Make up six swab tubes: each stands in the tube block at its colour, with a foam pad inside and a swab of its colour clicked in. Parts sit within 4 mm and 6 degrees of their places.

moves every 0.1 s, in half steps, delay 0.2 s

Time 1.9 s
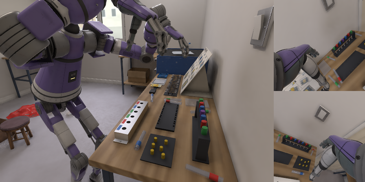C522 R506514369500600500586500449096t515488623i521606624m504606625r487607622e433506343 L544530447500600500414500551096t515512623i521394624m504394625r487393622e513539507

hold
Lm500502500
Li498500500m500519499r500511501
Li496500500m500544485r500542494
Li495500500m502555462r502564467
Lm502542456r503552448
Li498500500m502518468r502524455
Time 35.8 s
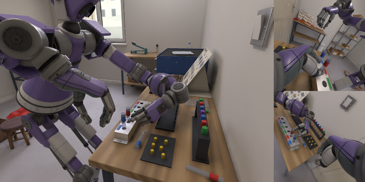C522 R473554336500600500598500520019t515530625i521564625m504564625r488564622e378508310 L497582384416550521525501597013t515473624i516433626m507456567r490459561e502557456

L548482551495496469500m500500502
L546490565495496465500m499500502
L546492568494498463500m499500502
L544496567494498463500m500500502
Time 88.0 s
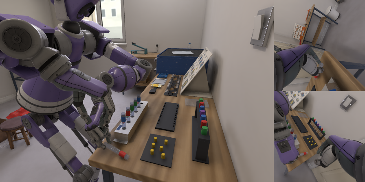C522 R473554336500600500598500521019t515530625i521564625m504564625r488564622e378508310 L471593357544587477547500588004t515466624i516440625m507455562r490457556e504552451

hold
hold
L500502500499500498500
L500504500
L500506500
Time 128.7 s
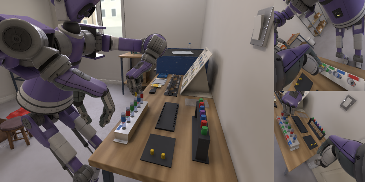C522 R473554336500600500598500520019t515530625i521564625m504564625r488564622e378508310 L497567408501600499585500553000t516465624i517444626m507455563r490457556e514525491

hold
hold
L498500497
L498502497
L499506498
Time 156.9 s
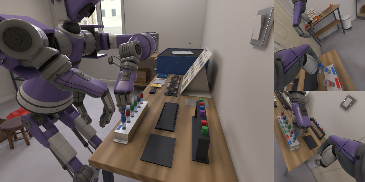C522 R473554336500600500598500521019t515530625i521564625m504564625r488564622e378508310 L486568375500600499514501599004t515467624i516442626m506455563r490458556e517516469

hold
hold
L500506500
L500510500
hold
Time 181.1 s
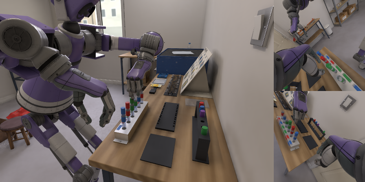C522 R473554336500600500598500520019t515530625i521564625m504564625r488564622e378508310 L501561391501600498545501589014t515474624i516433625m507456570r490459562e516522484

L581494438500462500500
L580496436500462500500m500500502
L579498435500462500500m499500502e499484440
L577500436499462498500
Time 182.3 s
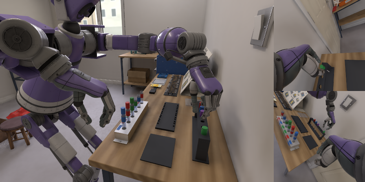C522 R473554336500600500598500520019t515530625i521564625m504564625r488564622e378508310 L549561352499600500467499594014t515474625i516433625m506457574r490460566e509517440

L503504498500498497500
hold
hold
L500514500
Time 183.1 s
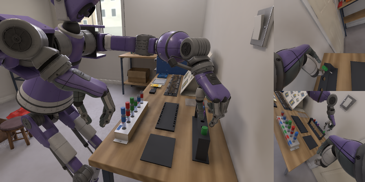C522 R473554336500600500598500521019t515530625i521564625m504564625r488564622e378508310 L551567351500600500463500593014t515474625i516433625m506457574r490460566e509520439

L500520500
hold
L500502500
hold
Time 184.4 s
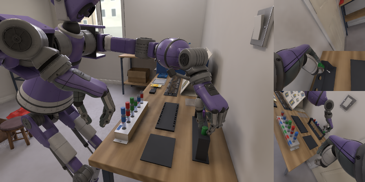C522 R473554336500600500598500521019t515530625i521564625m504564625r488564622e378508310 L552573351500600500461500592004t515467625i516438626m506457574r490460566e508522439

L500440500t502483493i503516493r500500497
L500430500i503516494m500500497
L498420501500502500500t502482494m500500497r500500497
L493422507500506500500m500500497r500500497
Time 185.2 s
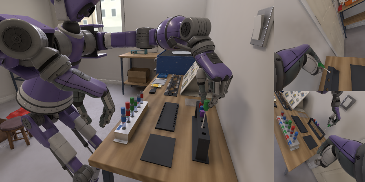C522 R473554336500600500598500521019t515530625i521564625m504564625r488564622e378508310 L547547355501600500469500595002t515465624i516439625m506456568r490460560e512508449

L424486580502536503500
L422492580501536502500m500500497r500499498e511508588
L422496580501534502500e504504583
L421500582502534503500e500510576
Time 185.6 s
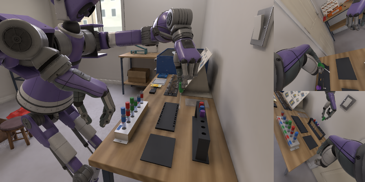C522 R473554336500600500598500521019t515530625i521564625m504564625r488564622e378508310 L531542372501600500495501600002t515465624i516439625m506456565r490458557e516510470

L421502582502536503500m500499499r500499499e496514574
L422508584502536503500e493520571
L422506584501536502500e489516571
L424510580501534502500e487516561
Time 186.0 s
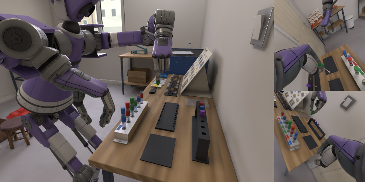C522 R473554336500600500598500521019t515530625i521564625m504564625r488564622e378508310 L514542389501600500520500598002t515465624i516439625m506456563r490457556e516512486

L434516569502532503500e486516554
L444522556502526503500
L469524532501516502500
L488526514
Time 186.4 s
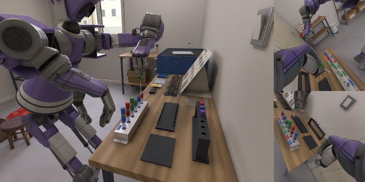C522 R473554336500600500598500521019t515530625i521564625m504564625r488564622e378508310 L499544405501600500543500590003t515465624i516439625m506455563r490457556e512515498

L498518501
hold
hold
hold
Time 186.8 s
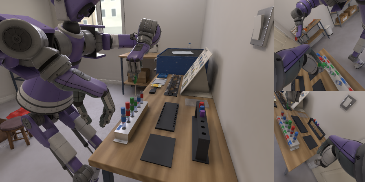C522 R473554336500600500598500521019t515530625i521564625m504564625r488564622e378508310 L496548408501600500547500588003t515465624i516439625m506455563r490457556e512517500

L501500502498500504500
L502502503496500505500
L503512500
L502522499
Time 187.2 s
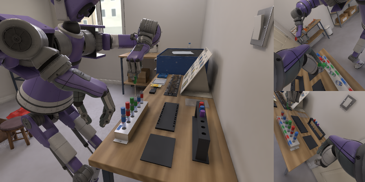C522 R473554336500600500598500521019t515530625i521564625m504564625r488564622e378508310 L496548408499600499547501588003t515465624i516439625m506455563r490457556e512518501

L500536500
L500546500
L501552502
L501552502
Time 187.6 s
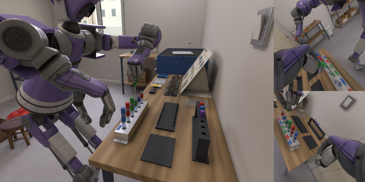C522 R473554336500600500598500521019t515530625i521564625m504564625r488564622e378508310 L497554408498600498547502588003t515465624i516439625m506455563r490457556e511522501

L500542500
L500526500e498506504
L500512500
hold
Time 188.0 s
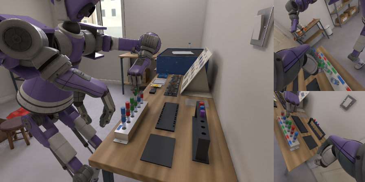C522 R473554336500600500598500521019t515530625i521564625m504564625r488564622e378508310 L497564408498600498547502588003t515465624i516439625m506455563r490457556e510526502

hold
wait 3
L499504498
L499508498
L500510500
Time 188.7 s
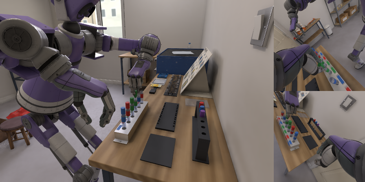C522 R473554336500600500598500521019t515530625i521564625m504564625r488564622e378508310 L497565409498600498547502588003t515465624i516439625m506455563r490457556e510526502

L501510502
L500510500
L500510500
L500510500
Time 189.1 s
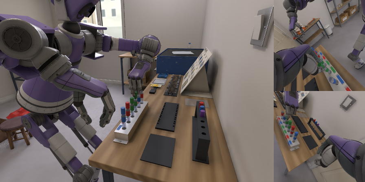C522 R473554336500600500598500521019t515530625i521564625m504564625r488564622e378508310 L497567409498600498547502588003t515465624i516439625m506455563r490457556e510527502

L500510500
hold
hold
L500498500
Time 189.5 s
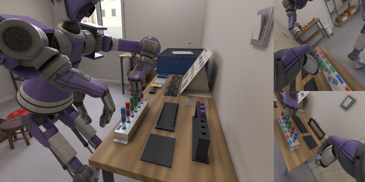C522 R473554336500600500598500521019t515530625i521564625m504564625r488564622e378508310 L497569408498600498547502588003t515465624i516439625m506455563r490457556e510528502

L500492500
hold
hold
hold
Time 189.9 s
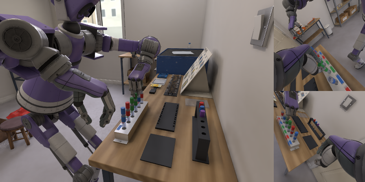C522 R473554336500600500598500521019t515530625i521564625m504564625r488564622e378508310 L497568408498600498547502588003t515465624i516439625m506455563r490457556e510528502

L500504500
L500508500
L500508500
hold
hold
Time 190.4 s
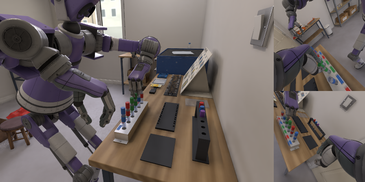C522 R473554336500600500598500521019t515530625i521564625m504564625r488564622e378508310 L497568408498600498547502588003t515465624i516439625m506455563r490457556e510528502

L501502502500498500500t500492498i501508498
L501502502500496500500t501500500i500501500
L498502501500494500500t500501500i500499500
L498504501501494502500t500501500i500499500
L500504500500494500500t500502500i500498500
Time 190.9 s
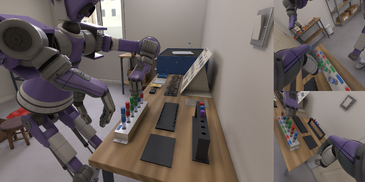C522 R473554336500600500598500521019t515530625i521564625m504564625r488564622e378508310 L497568408499600498545502589005t515467624i515438625m506455563r490457556e509528503

L502498499500494500500t500502500i500497500
L500480500t501504500i500496500
L506464498500496500500t501504500i500498500m500501503r500501503
L538464485500486500500t500504500m500500504r500501505
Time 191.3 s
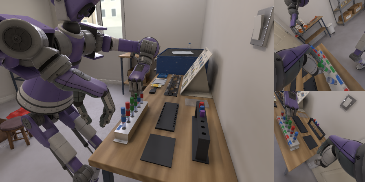C522 R473554336500600500598500521019t515530625i521564625m504564625r488564622e378508310 L497567408498600498541502591009t515469624i515435625m506455563r490457556e509528503

L575472471500474500500m500500506r500501505e511478480
L595480465500466500500i500499500m500500503r500501506
L603486462502462499500m500502505r500501505
L603492462502464499500m500501504r500501504
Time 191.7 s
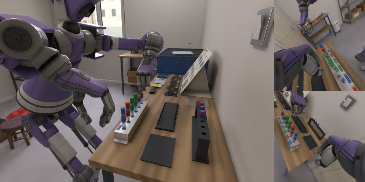C522 R473554336500600500598500520019t515530625i521564625m504564625r488564622e378508310 L510561404498600498525502597013t515473624i515434625m506456568r490458561e511523500

L604496461502464499500m500501504
L604498461500464497500r500501501e512488455
L604500461500462497500m500500502e511486450
L604502461500462497500m500499502e510490444
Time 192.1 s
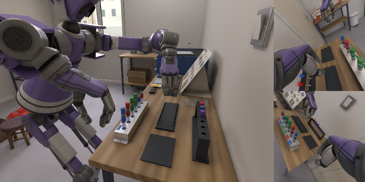C522 R473554336500600500598500521019t515530625i521564625m504564625r488564622e378508310 L533560395499600499499501600013t515473624i515433625m507457573r490459565e514522490

L601506463500464497500e509492437
L593508466500468497500e505494441
L575512471500472497500e502496447
L552512480500480497500
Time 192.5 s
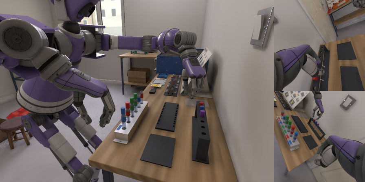C522 R473554336500600500598500521019t515530625i521564625m504564625r488564622e378508310 L554561388499600500473500596013t515473624i515433625m507457574r490460566e516520477

L532512490500488497500
L517508496
L503504498499498498500
hold
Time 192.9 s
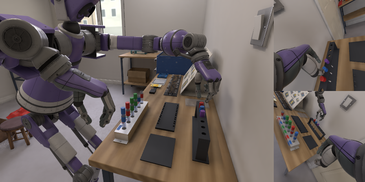C522 R473554336500600500598500521019t515530625i521564625m504564625r488564622e378508310 L562563385500600500463500593013t515473624i515433625m507456574r490460566e516520470

hold
L500514500
L500528500
L500538500
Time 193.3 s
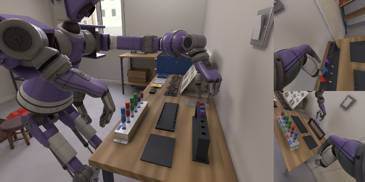C522 R473554336500600500598500521019t515530625i521564625m504564625r488564622e378508310 L562564385500600500463500593013t515473624i515433625m507456574r490460566e516521471

L501538502
L501532502
L502520499
L500510500
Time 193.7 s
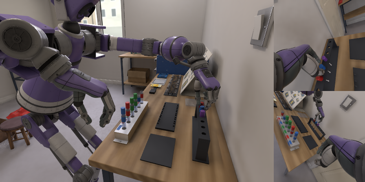C522 R473554336500600500598500521019t515530625i521564625m504564625r488564622e378508310 L563571385500600500463500593013t515473624i515433625m507456574r490460566e516525471

L500502500
hold
hold
L500500500500498500500t500495500i500505500
L500500500500496500500
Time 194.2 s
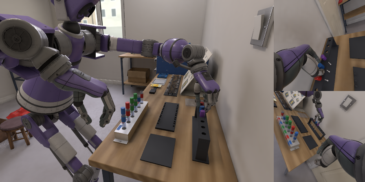C522 R473554336500600500598500521019t515530625i521564625m504564625r488564622e378508310 L563573385500600500463500593013t515473624i515433625m507456574r490460566e516525471

Lt500495500i500505500
Lt500496500i500505500
Lt500496500i500505500
L500496500t500499500i500501500
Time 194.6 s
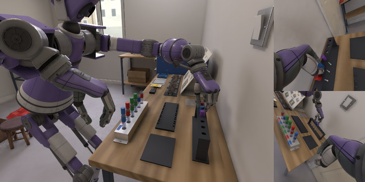C522 R473554336500600500598500521019t515530625i521564625m504564625r488564622e378508310 L563573385500600500461500592006t515468624i516438626m507456574r490460566e516525471

L500482500t501493498i501507498m500500499r500500499
L500462500t501487495i502513495m500500497r500500497
L500442500t502483494i503517494
L500430500i503516494m500500497r500500497e503458500
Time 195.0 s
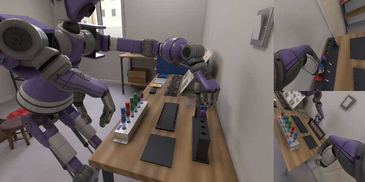C522 R473554336500600500598500521019t515530625i521564625m504564625r488564622e378508310 L563570385500600500461500592004t515467625i515439626m507456574r490460565e516523471

L500422500500502500500t502483494i503517494m500500497r500500497
L495422503500506500500m500500497
L476418512500516500500m500500497r500499497
L454418525500528500500
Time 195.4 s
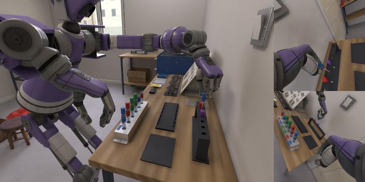C522 R473554336500600500598500521019t515530625i521564625m504564625r488564622e378508310 L563555385500600500462501592003t515466624i516440625m507456570r490460561e517515471

L432434538501534502500m500500497r500499497
L419454548501534502500e497486558
L410472553501534502500m500500497r500499498e492494572
L404482555501536502500
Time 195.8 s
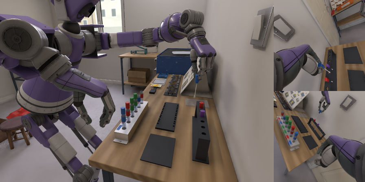C522 R473554336500600500598500521019t515530625i521564625m504564625r488564622e378508310 L551539391500600500481500598003t515466624i516440625m507456567r490459558e516510480

L403492556501536502500m500500497r500499499
L403498554500536503500
L405508552500536503500e484514558
L405514552501536502500e484512550
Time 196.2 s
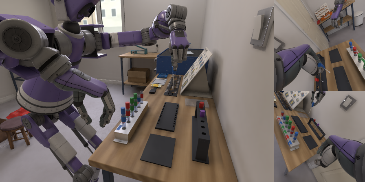C522 R473554336500600500598500521019t515530625i521564625m504564625r488564622e378508310 L531535403501600500507500600003t515466624i516440625m507456564r490458556e514512495

L405522552501536502500e481516550
L411528551502534503500
L425536543502530503500
L441544531500526503500
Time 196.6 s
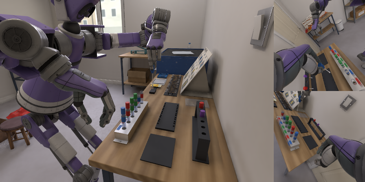C522 R473554336500600500598500521019t515530625i521564625m504564625r488564622e378507310 L510539414501600499533500594003t515466624i516440625m507456563r490458556e510515505

L465542517500516503500
L487530506
L498516501
hold
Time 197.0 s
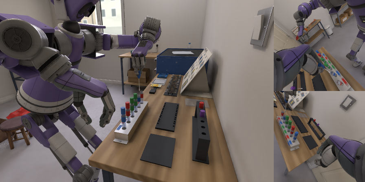C522 R473554336500600500598500521019t515530625i521564625m504564625r488564622e378508310 L500547419500600499547500588003t515466624i516440625m507456563r490458556e507520510

hold
hold
L500510497498500501500
L502524499
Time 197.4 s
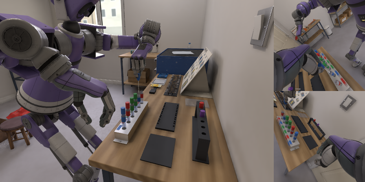C522 R473554336500600500598500521019t515530625i521564625m504564625r488564622e378508310 L500548419500600500547501588003t515466624i516440625m507456563r490458556e507520510

L500538500498500501500
L500548500
L500554500e495516506
L501552502
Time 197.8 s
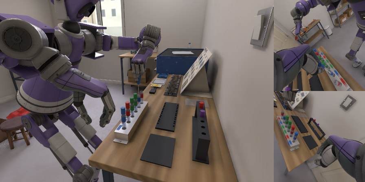C522 R473554336500600500598500521019t515530625i521564625m504564625r488564622e378508310 L500556419499600498547502588003t515466624i516440625m507456563r490458556e506524511

L501540502
L500526500
hold
L500504500
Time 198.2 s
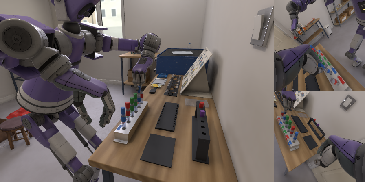C522 R473554336500600500598500521019t515530625i521564625m504564625r488564622e378508310 L500564419499600498547502588003t515466624i516440625m507456563r490458556e505527512

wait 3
L500502500
L500506500
L500510500
L500510500
